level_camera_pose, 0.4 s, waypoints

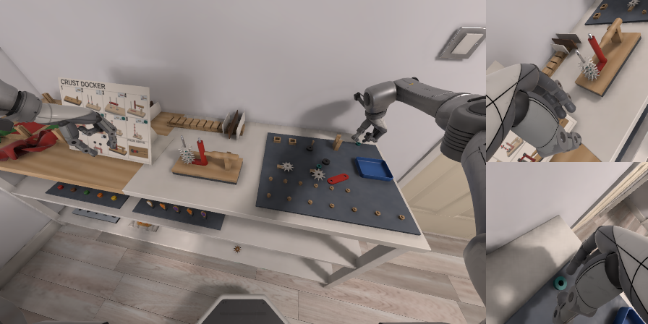R 530 500 616, -24 97 -2, 96 24 12, 16, tips 16 28 122, 17 73 124, 7 47 80, -11 43 71. L -404 328 376, 0 100 0, -63 0 -78, 30, tips 15 -28 135, 26 -74 136, 7 -74 135, -11 -44 71. Base. Head 0 46. Camera 531, 0 72 70, 100 0 0
R633625404476597498596524512016t500500500i500500500m500500500r500500500 L399582344500600500437500422030t500500500i500500500m500500500r500500500 B500500500 E500500

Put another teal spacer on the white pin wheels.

R633628404t499500500r500500499
